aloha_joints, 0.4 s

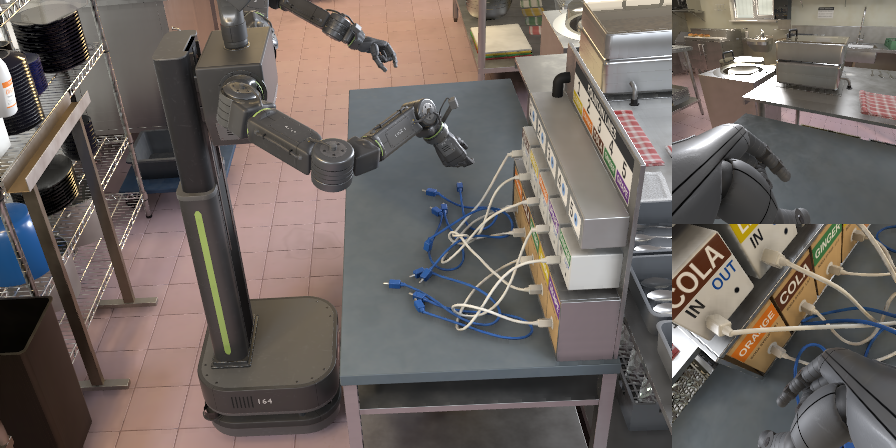R joints 73 46 -77 100 54 -65 151, 626 -148 184, 48 70 -54, 33 -71 -62, 15, tips 13 20 104, 13 58 105, 5 36 63, -8 34 55, -18 33 50. L joints 37 107 -52 135 39 -33 122, 446 355 228, 42 -50 -76, -77 -64 0, 17, tips 13 -19 104, 13 -60 105, 5 -37 62, -8 -34 56, -18 -33 50. Torso joints 719. Base. Camera 412 -1928 1178, -7 83 -55, 100 2 -9
[0.639, 1.869, -0.914, 2.353, 0.676, -0.575, 2.122, 0.21, 0.013, -0.019, 0.104, 0.013, -0.060, 0.105, 0.005, -0.037, 0.062, -0.008, -0.034, 0.056, -0.018, -0.033, 0.050, 1.273, 0.806, -1.343, 1.737, 0.940, -1.128, 2.641, 0.18, 0.013, 0.020, 0.104, 0.013, 0.058, 0.105, 0.005, 0.036, 0.063, -0.008, 0.034, 0.055, -0.018, 0.033, 0.050, 0.719, 0.000, 0.000, 0.000]

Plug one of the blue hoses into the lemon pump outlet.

[0.639, 1.870, -0.914, 2.354, 0.675, -0.575, 2.122, 0.21, 0.013, -0.019, 0.104, 0.013, -0.059, 0.105, 0.005, -0.037, 0.062, -0.008, -0.034, 0.056, -0.018, -0.033, 0.051, 1.231, 0.796, -1.402, 1.740, 0.857, -0.975, 2.402, 0.19, 0.013, 0.020, 0.104, 0.013, 0.058, 0.105, 0.006, 0.037, 0.063, -0.008, 0.034, 0.055, -0.017, 0.033, 0.049, 0.719, 0.000, 0.000, 0.000]
